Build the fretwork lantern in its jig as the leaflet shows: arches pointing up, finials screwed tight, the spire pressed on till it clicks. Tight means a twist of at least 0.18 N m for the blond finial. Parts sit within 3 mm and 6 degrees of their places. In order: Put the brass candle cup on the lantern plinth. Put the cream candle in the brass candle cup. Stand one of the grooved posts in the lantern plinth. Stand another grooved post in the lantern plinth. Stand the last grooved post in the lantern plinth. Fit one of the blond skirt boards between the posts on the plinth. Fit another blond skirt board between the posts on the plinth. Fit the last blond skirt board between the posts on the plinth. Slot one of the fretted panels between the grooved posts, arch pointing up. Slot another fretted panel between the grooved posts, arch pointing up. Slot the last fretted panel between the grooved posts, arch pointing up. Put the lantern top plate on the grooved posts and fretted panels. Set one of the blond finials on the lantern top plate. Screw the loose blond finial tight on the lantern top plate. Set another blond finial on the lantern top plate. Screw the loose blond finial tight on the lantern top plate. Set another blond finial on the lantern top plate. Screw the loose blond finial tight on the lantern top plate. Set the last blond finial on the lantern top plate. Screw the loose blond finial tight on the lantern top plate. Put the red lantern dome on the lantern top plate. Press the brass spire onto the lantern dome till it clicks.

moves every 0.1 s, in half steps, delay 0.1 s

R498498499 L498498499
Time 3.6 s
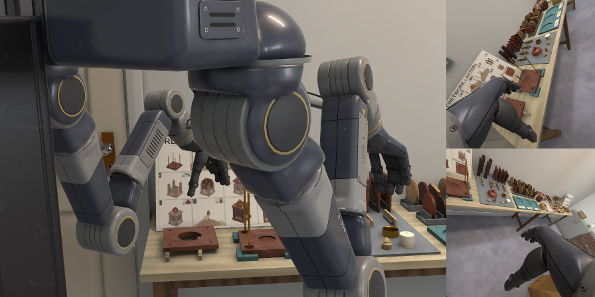C512 R566567475500600500568500574096t515488623i521606624m504606625r487607622l472604602e543582418 L494586560500600500433500426096t515512623i521394624m504394625r487393622l472396602e447587493

R498494499 L498494499
R500482497e500484500 L500482497e502482501
R500466497e498466499 L500466497e500466500
R500454497e502456501 L498452499e502456501
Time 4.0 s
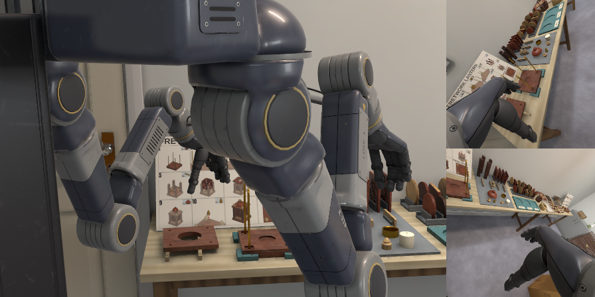C512 R566563475500600500568500574096t515488623i521606624m504606625r487607622l472604602e543579418 L494582560500600500433500426096t515512623i521394624m504394625r487393622l472396602e447583494

R497448497e506454505 L497448497e503454505
R497450497e505454504 L500450497e503456505
R498456499e502458501 L500456497e500458503
R500460497e498460499 L498460499e500460500
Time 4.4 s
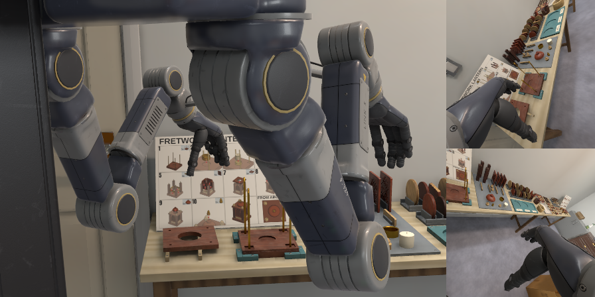C512 R566553475500600500568500574096t515488623i521606624m504606625r487607622l472604602e544569419 L494572560500600500433500426096t515512623i521394624m504394625r487393622l472396602e447573494

R500458497e500460500 L498458499e500458500
R500460497e498460499 L500460497e500458500
R498470499e494466492 L500468497e497462495
R497484497e492480491 L498484499e498476493
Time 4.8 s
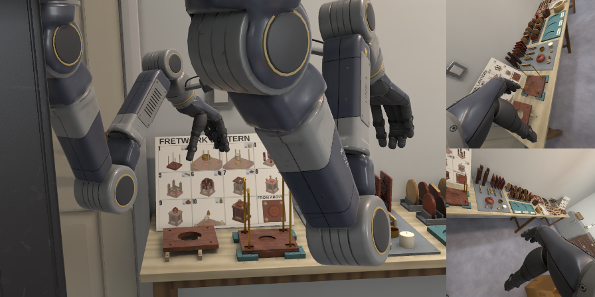C512 R566545475500600500568500574096t515488623i521606624m504606625r487607622l472604602e543560418 L494563560500600500433500426096t515512623i521394624m504394625r487393622l472396602e447565494

Re497494497 Le500492497
R500500497
hold
hold
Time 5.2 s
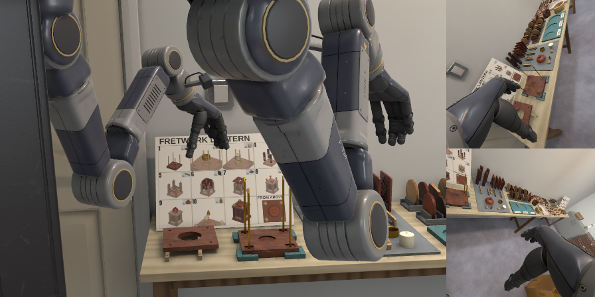C512 R566544475500600500568500574096t515488623i521606624m504606625r487607622l472604602e543560417 L494563560500600500433500426096t515512623i521394624m504394625r487393622l472396602e447564493

hold
B501498502
L498498496 B505494508
B509489514
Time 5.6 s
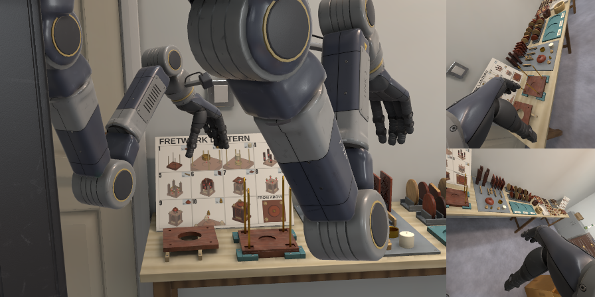C512 R566544475500600500567500574096t515488623i521606624m504606625r487607622l472604602e544560418 L493563560500600500433500425096t515512623i521394624m504394625r487393622l472396602e448564493

B513485520
B517480526
B521475533
B525471539
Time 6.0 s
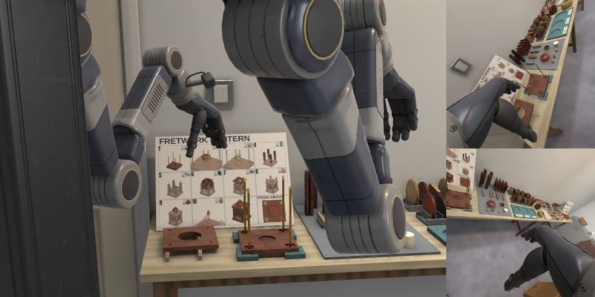C512 R572544484500600500561500579096t515488623i521606624m504606625r487607622l472604602e555560425 L493563562500600500439500420096t515512623i521394624m504394625r487393622l472396602e452564492

B528468544
B531464549
B535461553
B538458557
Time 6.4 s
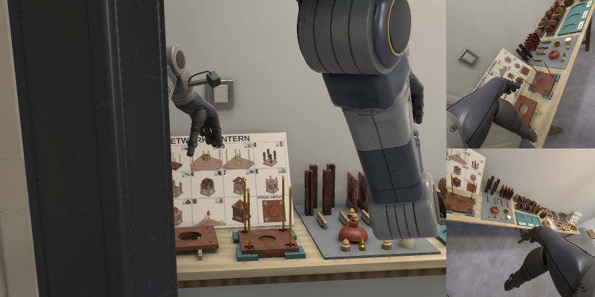C512 R581544499500600500549500587096t515488623i521606624m504606625r487607622l472604602e572560439 L492563565500600500452500412096t515512623i521394624m504394625r487393622l472396602e462564490

B541455562
B543453565
B545451568
B546449570
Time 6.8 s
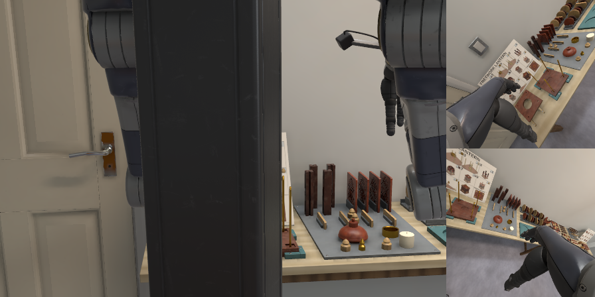C512 R590544523500600500531500595096t515488623i521606624m504606625r487607622l472604602e593560462 L489563570500600500470500405096t515512623i521394624m504394625r487393622l472396602e474564490

B548448572
B549447574
B550446575
B550446574
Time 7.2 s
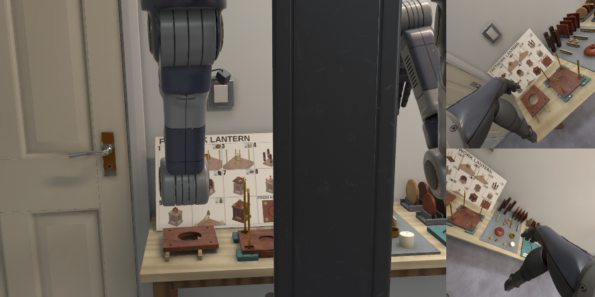C512 R594544551500600500509500600096t515488623i521606624m504606625r487607622l472604602e610560492 L485563575500600500492500400096t515512623i521394624m504394625r487393622l472396602e488564493

B549447574
B548447573
B547448572
B546450570
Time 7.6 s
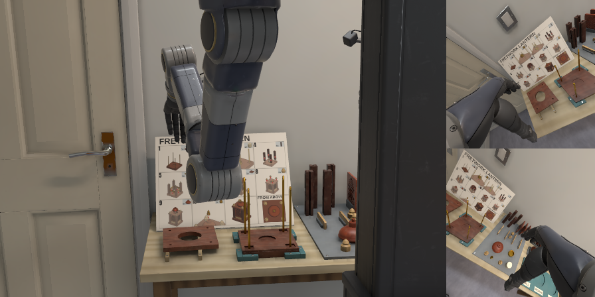C512 R592544579500600500486500599096t515488623i521606624m504606625r487607622l472604602e621560525 L480563578500600500514500401096t515512623i521394624m504394625r487393622l472396602e501564499

B545452567
B543453564
B540456560
B537459556
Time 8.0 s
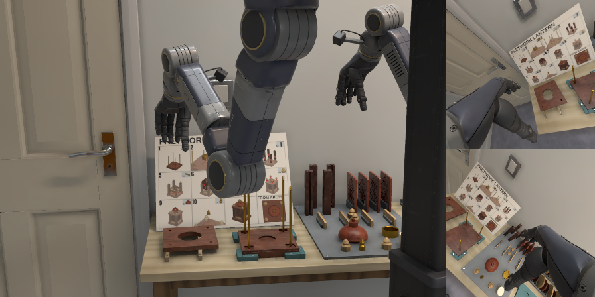C512 R584544603500600500467500594096t515488623i521606624m504606625r487607622l472604602e623560556 L475563581500600500533500406096t515512623i521394624m504394625r487393622l472396602e511564507

B533462552
B530465548
B527469542
B524473537
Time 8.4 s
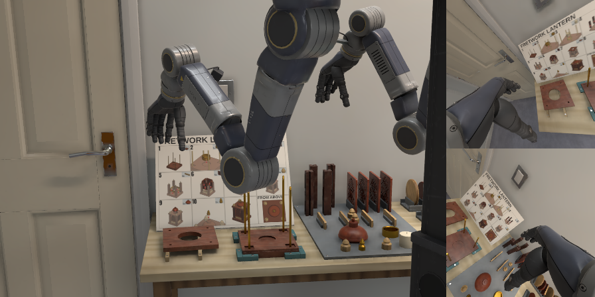C512 R576544619500600500454500589096t515488623i521606624m504606625r487607622l472604602e621560578 L471563581500600500547500412096t515512623i521394624m504394625r487393622l472396602e517564514

B520477531
B515481525
B511486518
B508491512
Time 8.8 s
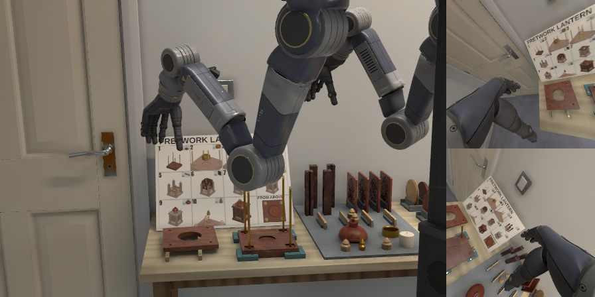C512 R570544628500600500447500585096t515488623i521606624m504606625r487607622l472604602e619560590 L469563582500600500553500416096t515512623i521394624m504394625r487393622l472396602e520564518

B504495506
R498498496
hold
hold
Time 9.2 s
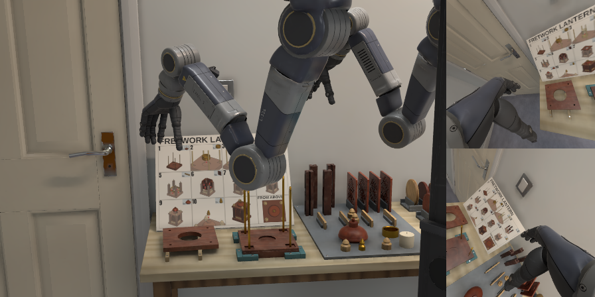C512 R569544629500600500446500584096t515488623i521606624m504606625r487607622l472604602e618560592 L469563581500600500554500416096t515512623i521394624m504394625r487393622l472396602e521564519

hold
hold
hold
Ri499500500m500490500r500497501
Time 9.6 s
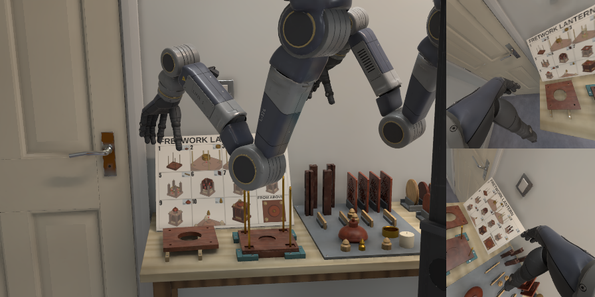C512 R569544629500600500446500584096t515488623i521606624m504606625r487607622l472604602e618559592 L469563581500600500554500416096t515512623i521394624m504394625r487393622l472396602e521564519

Ri497500500m500466493r500476499l501488505
Ri495500500m501446471r501442481l505457504
Ri495500500m502452457r502441455l507438480
Rm501475463r503464451l505451456
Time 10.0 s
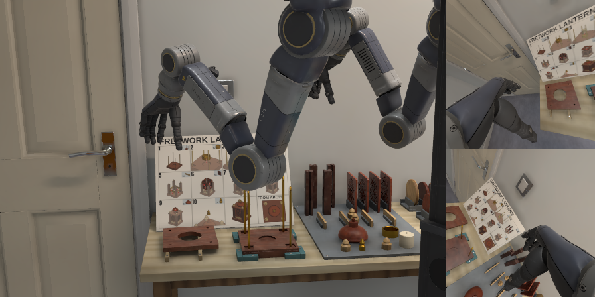C512 R569544629500600500446500584075t515488623i517605624m505551598r488549601l476559604e618559592 L469563581500600500554500416096t515512623i521394624m504394625r487393622l472396602e521564519

Rl503480459
Rm501498493
Rm501499494l500501492
Rm500500496r500500498l500501497
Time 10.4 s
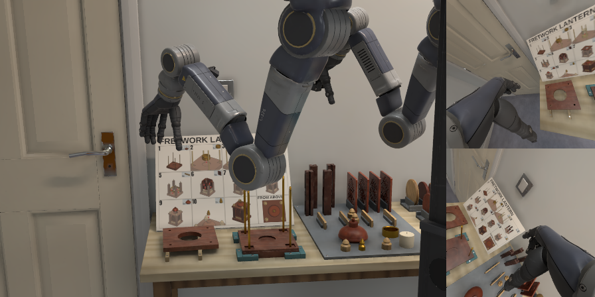C512 R569544629500600500446500584071t515488623i515605624m506543577r490540570l479539563e618559592 L469563581500600500554500416096t515512623i521394624m504394625r487393622l472396602e521564519

Rr500500498l500501497
Rr500501496
Rr500500498l500500499
Rr500500498
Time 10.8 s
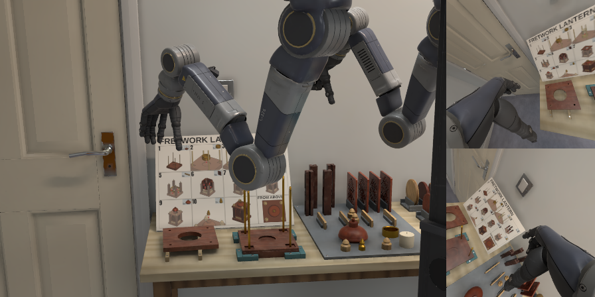C512 R569544629500600500446500584072t515488623i515605624m506544575r490540567l479539560e618559592 L469563581500600500554500416096t515512623i521394624m504394625r487393622l472396602e521564519

hold
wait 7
R515510494500494500500t500502501i500494502 L508500499504504493500t500498501i500502501m500502500r500503500l500502501
R530526489500488500500t500510502i500484502 L516506503509510484500t500490501i500510501m500511500r500511500l500508504
R544548485500482500500t500512501i500484501 L523516507512514479500t500489501i500511501m500512500r500512500l500508504
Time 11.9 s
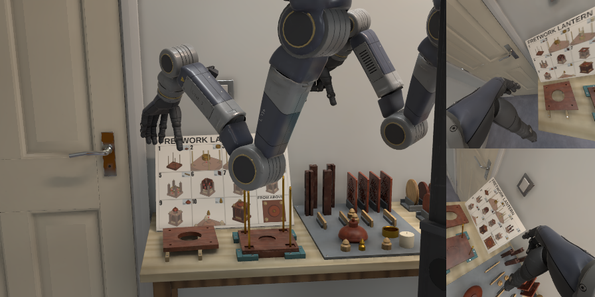C512 R572547628500600500442500582065t515490624i515598626m506544575r490540566l478539560e621562589 L470564582506600503551499414095t515508624i521399625m504398625r487398622l472399604e521564519

R552568481500476500500t500513501i500489500 L528528508513516475500t500487500i500512500m500512500r500512500
R555582481500474500500i500497499 L529532506515518473500t500488500i500511500m500512500r500512500l501506503
R557584482500476500500i500497500 L526534506516518472500t500487500i500512500m500512500r500512500l501513503
R555584481500476500500t500503498 L525536508516518472500t500486500i500511500m500512500r500512500l500518502
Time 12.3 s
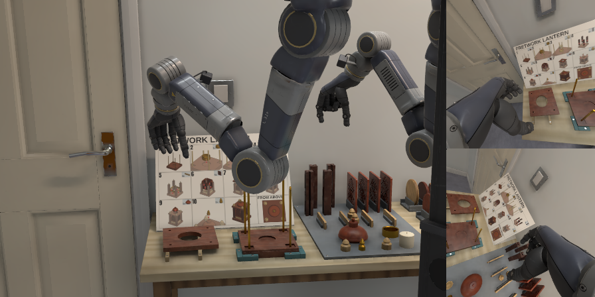C512 R583564624501600500429501570046t515504625i515587625m506544575r490540566l478539560e633570568 L477570584527596511540500408063t515492624i521415626m504414625r488414622l473410609e523565517

R554582483502476501500t500499500i500494500 L526540509515518473500t500488500i500511500m500512500r500512500l500514501
R557582482500476500500t500514500i501482499m500500497r500501498l500500498 L525540511515516473500t500490500i500512500m500512500r500512500l500511500
R560582482500476500500t500502500i500499500m500500499r500501500l501500500 L525538511515516473500t500491500i500512500m500512500r500512500l500512500
R558584484500476500500t501516498i501490499m500500499r500500499l501500499 L527538512515518473500t500491500i500513500m500512500r500512500l500511500
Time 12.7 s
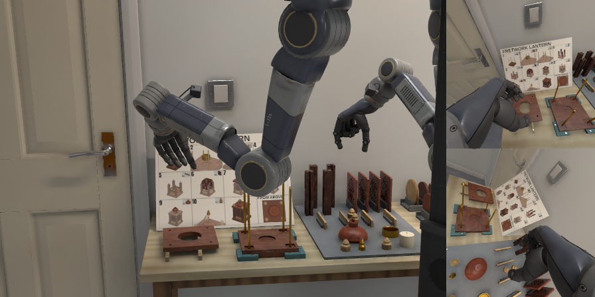C512 R595582621500600500417500556032t515512625i516575625m506544573r490540565l479539559e636571546 L483579587548586516527503404034t515478624i521430626m504430625r488430622l472428609e524566516

R558586484500474500500t500497499i500510500m500500502r500500501l500500501 L529540512515518473500t500490500i500506500m500511500r500507500l500505500
R558584484500474500500m500500501 L528540510515516473500t500491500i500506500m500506500r500505500l500505500
R557580482500476500500i499510500 L528542510515516473500t500496500i500504500m500503500r500503500
R555582481501476498500 L527542512515518473500t500500499i500502500
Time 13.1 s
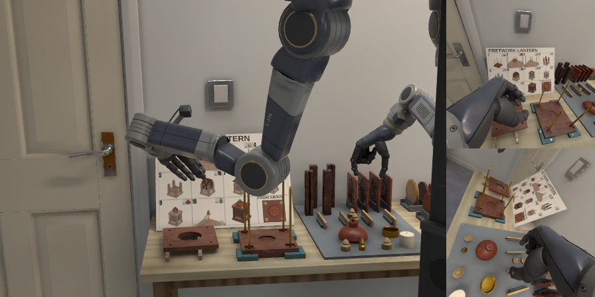C512 R608600617500600499408500540039t515510624i515584625m506544574r490540566l478539559e634569537 L489587589566573518516510402014t515468625i521439626m504439626r488438622l472437609e523565517

R552584481501476498500 L528544510515518473500t500494498i500505498m500503499
R547584485500478500500 L526548509515516473500t500498500i500501500m500501500r500501500
R540582487500482500500 L526554509515516473500
R528572492501488498500 L522558508511514478500m500499500
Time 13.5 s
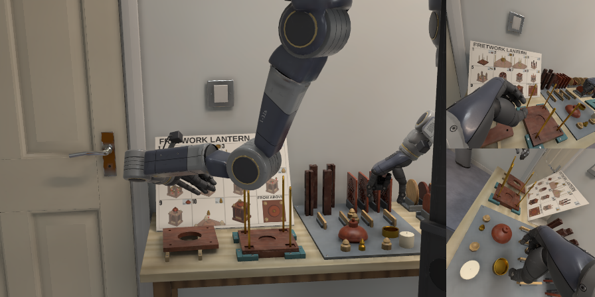C512 R618619614499600499403500524040t515509624i515585625m506544574r490540566l478539560e632569537 L495598592582555515505519402010t515466624i521441626m504441625r488440622l472438609e517562521

R518558497501492498500 L516556506507510485500
R510532498 L510536501
hold
hold
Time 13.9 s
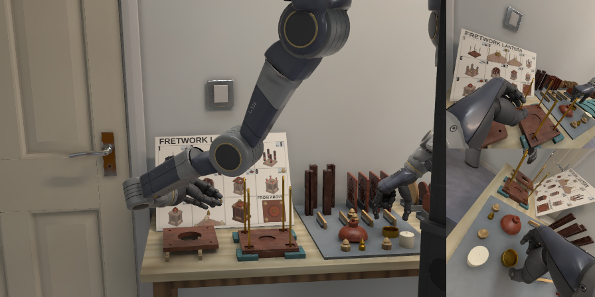C512 R620627614500600500402500521040t515509624i515585625m506544574r490540566l478539560e632569538 L497605593586549513502522402011t515466624i521440626m504440625r488440622l472438609e511557524

hold
R501500498 L503500497500500500500
L501500498
hold
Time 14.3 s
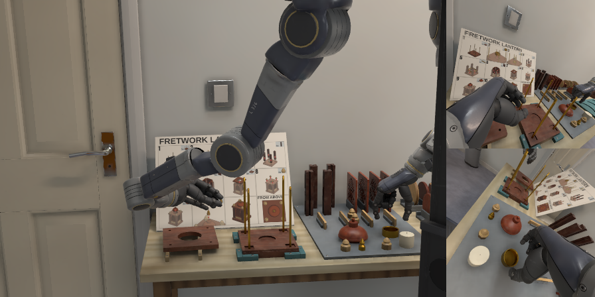C512 R620627614500600500402500521040t515509624i515585625m506544574r490540566l478539560e632569538 L498605592586549513502522402011t515466624i521440626m504440625r488440622l472438609e511557524

hold
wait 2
R503498497 L503498497
L504496495
hold
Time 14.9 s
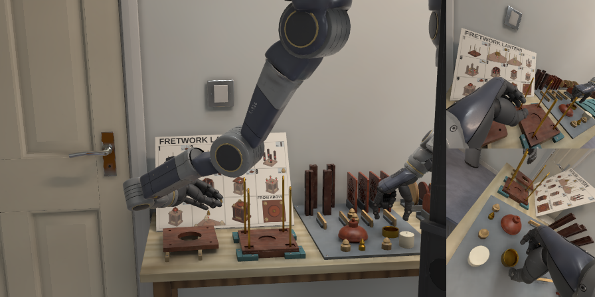C512 R620627613500600500402500521040t515509624i515585625m506544574r490540566l478539560e632569538 L498605592586549513502522402011t515466624i521440626m504440625r488440622l472438609e511558524

hold
hold
R498512499
R497526500
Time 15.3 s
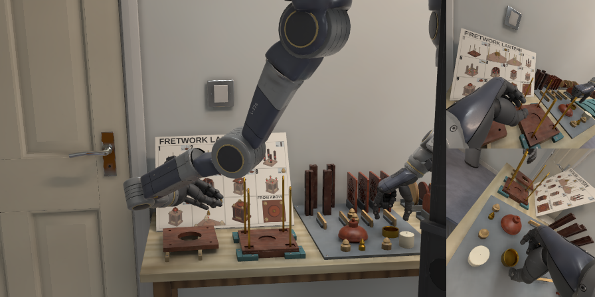C512 R620628613500600500402500521040t515509624i515585625m506544574r490540566l478539560e632569538 L498605592586549513502522402011t515466624i521440626m504440625r488440622l472438609e512558524

R497532503500498500500
R500532503
R500528500
R501524498
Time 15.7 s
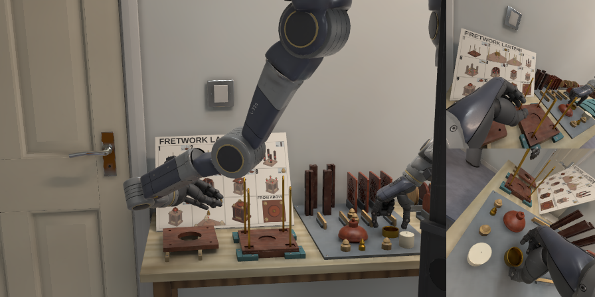C512 R619635614500600499402500520040t515509624i515585625m506544574r490540566l478539560e632570540 L498605592586549513502522402011t515466624i521440626m504440625r488440622l472438609e512558524

R503514497
hold
hold
hold
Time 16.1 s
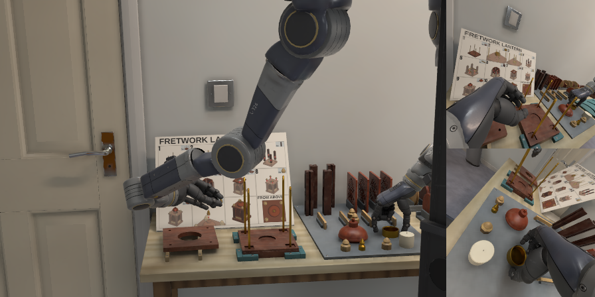C512 R620637614500600500402500520040t515509624i515585625m506544574r490540566l478539560e632570540 L498605592586549513502522402011t515466624i521440626m504440625r488440622l472438609e512558524

hold
Rt500506500i500494500
hold
Rt500506500i500494500
Ri500495500
Rt500503500i500495500
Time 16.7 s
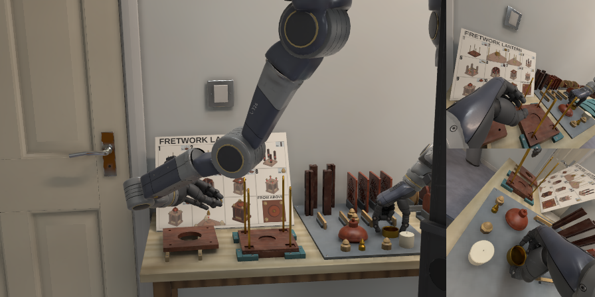C512 R620637614500600500402500520031t515515624i515579625m506544574r490540566l478539560e632570540 L498605592586549513502522402011t515466624i521440626m504440625r488440622l472438609e512558524

Rt500503500i500495500
Rt500504500i500495500
Rt500499500i500496500
Rt500503500
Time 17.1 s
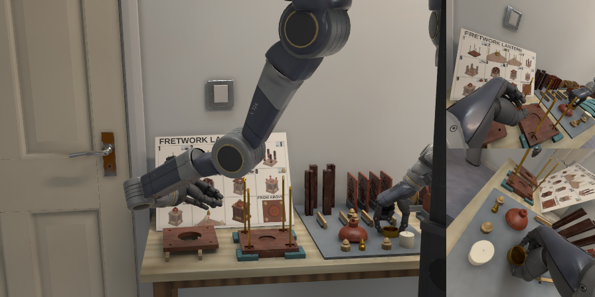C512 R619636614500600500402500520027t515517624i515573625m506544574r490540566l478539559e632570540 L498605592586549513502522402011t515466624i521440626m504440625r488440622l472438609e512558524

Rt501510499i501491499m500500498r500500498l501500498
Rt501517497i502485497m500500497r500500497
Rt501518497i502485497m500500497l501500497
Rt501519496i502483496m500500497r500500497
Rm500500497r500500497l500500498
Rm500500497r500500497l500500498
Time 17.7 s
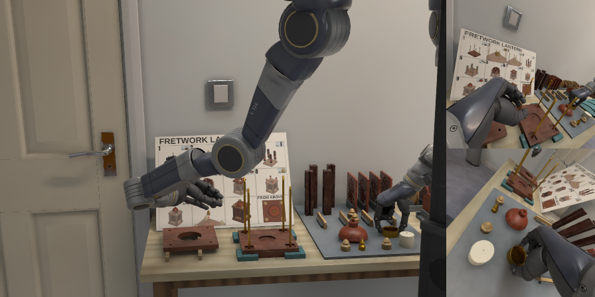C512 R620637614500600500402500520024t515519624i516573625m506544570r490540562l479539556e632570540 L498605592586549513502522402011t515466624i521440626m504440625r488440622l472438609e512558524

Ri502482496m500500497r500500497l500500498
hold
Rm500500497r500501497l500501498
R498486499
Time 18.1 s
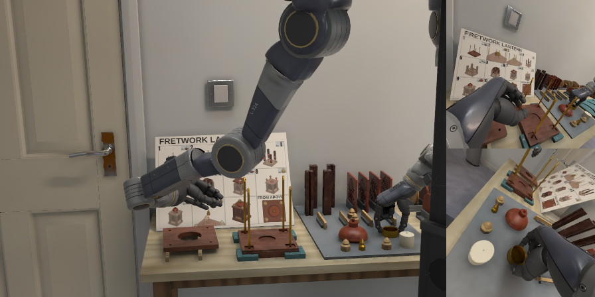C512 R620637614500600500402500520024t515519624i516573625m506544566r491540559l479540554e632570540 L498605592586549513502522402011t515466624i521440626m504440625r488440622l472438609e512558524

R494466498
R477448496m500501498r499501499l500501498
R453438494
R431438492
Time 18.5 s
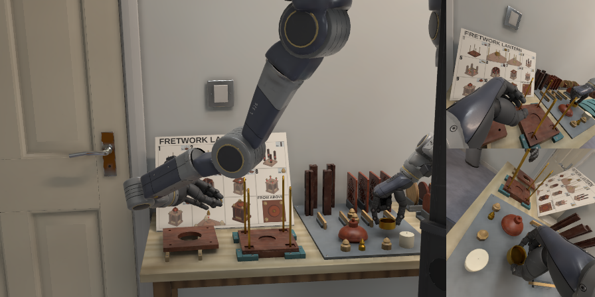C512 R614627613500600500402500520024t515519624i516573625m506545563r490542557l478541551e633569537 L498605592586549513502522402011t515466624i521440626m504440625r488440622l472438609e512558524

R418444488t502518497r500501499
R409450486500498503500
R405454488
R404454490
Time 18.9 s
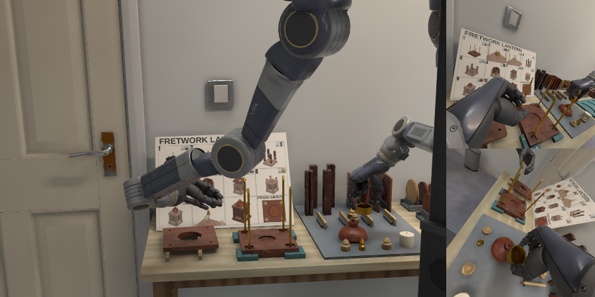C512 R594616611500600500402500519025t515519624i516573625m506545563r490542556l478541551e636569535 L498605592586549513502522402011t515466624i521440626m504440625r488440622l472438609e512558524

R405454488500500500500
R405456485
R404454487
R405454485
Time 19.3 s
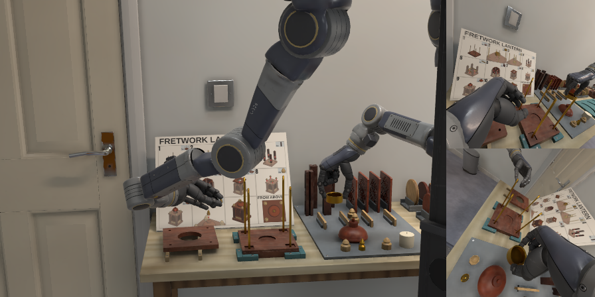C512 R573606608501600500402501519025t515519624i516573625m506545563r490542556l478541551e638570543 L498605592586549513502522402011t515466624i521440626m504440625r488440622l472438609e512558524

R405454485502498501500
R405454485
R408454485
R409456486499500502500
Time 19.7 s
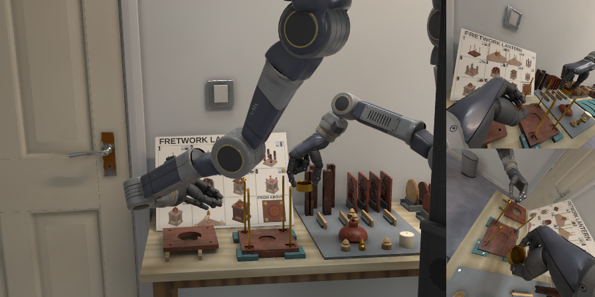C512 R552596606501600500402501518024t515519624i516573625m506545563r490542556l478541551e635571559 L498605592586549513502522402011t515466624i521440626m504440625r488440622l472438609e512558524

R410460489e461488590
R416468492
R430482493 L503498500
R454504493500498503500
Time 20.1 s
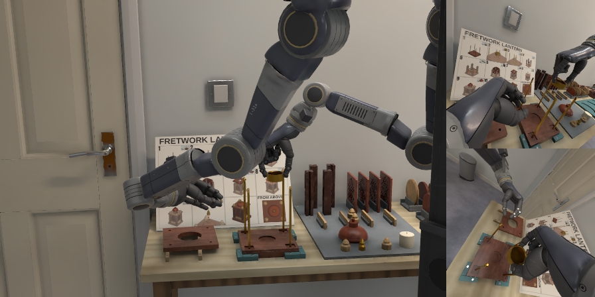C512 R533590604501600500402501518024t515519624i516573625m506545563r490542556l478541551e626568575 L498605592586549513502522402011t515466624i521440626m504440625r488440622l472438609e512558524

R481532494
R500558497
R503576497
R501584498
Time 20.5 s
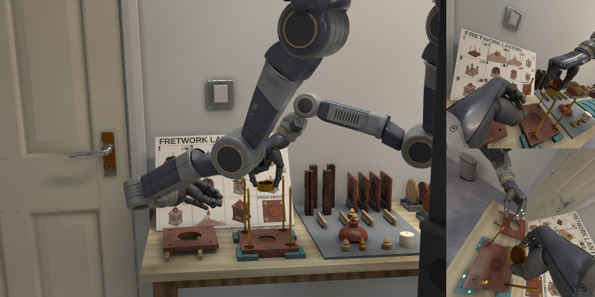C512 R531602603500600500401500517024t515519624i516573625m506545563r490542556l478541551e627569573 L498605592586549513502522402011t515466624i521440626m504440625r488440622l472438609e512558524

R500584500
R502584501
R503584500
R504578498
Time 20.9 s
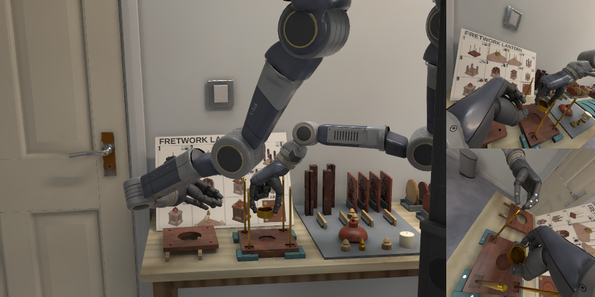C512 R530621603500600500401500517024t515519624i516573625m506545563r490542556l478541551e628569571 L498605592586549513502522402011t515466624i521440626m504440625r488440622l472438609e512558524

R504562498
R504538498
hold
hold
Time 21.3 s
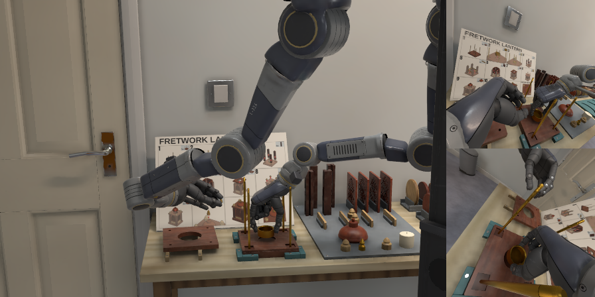C512 R530630603500600500401500517024t515519624i516573625m506545563r490542556l478541551e628569571 L498605592586549513502522402011t515466624i521440626m504440625r488440622l472438609e512558524

R501498498
hold
hold
hold
R503498500
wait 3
R504502498
R506506500
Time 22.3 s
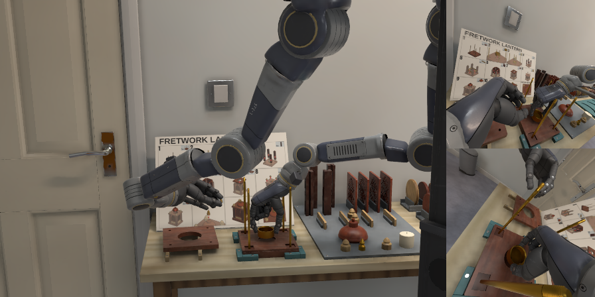C512 R530630603500600500401500517024t515519624i516573625m506545563r490542556l478541551e628569571 L498605592586549513502522402011t515466624i521440626m504440625r488440622l472438609e512558524

R507508501498500499500
R506506502
R504506501
R503506500
